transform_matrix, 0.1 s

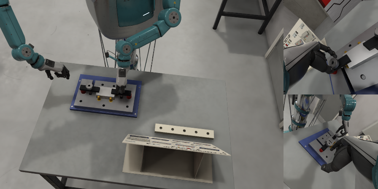R 211 -458 182, 0 0 -100, 40 92 0, 41, tips 15 8 124, 15 85 125, 6 43 74. L 357 -196 110, 0 0 -100, -90 44 0, 12, tips -2 -26 125, 32 -61 126, 7 -45 70. Base. Camera 1033 -456 1180, -47 27 -84, 44 90 4
right matrix: -0.917 0.399 0.001 0.211 0.399 0.917 0.002 -0.458 0.000 0.002 -1.000 0.182; gripper: 0.041; thumb: 0.015 0.008 0.124; index: 0.015 0.085 0.125; middle: 0.006 0.043 0.074
left matrix: -0.441 -0.897 0.003 0.357 -0.897 0.441 -0.001 -0.196 0.000 -0.003 -1.000 0.110; gripper: 0.012; thumb: -0.002 -0.026 0.125; index: 0.032 -0.061 0.126; middle: 0.007 -0.045 0.070
base: 0.000 0.000 0.000

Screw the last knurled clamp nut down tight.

right thumb: 0.015 0.009 0.124; middle: 0.006 0.044 0.074
left matrix: -0.442 -0.897 0.003 0.357 -0.897 0.442 -0.002 -0.196 0.000 -0.003 -1.000 0.110; gripper: 0.017; thumb: -0.001 -0.022 0.125; index: 0.031 -0.066 0.126; middle: 0.007 -0.045 0.069
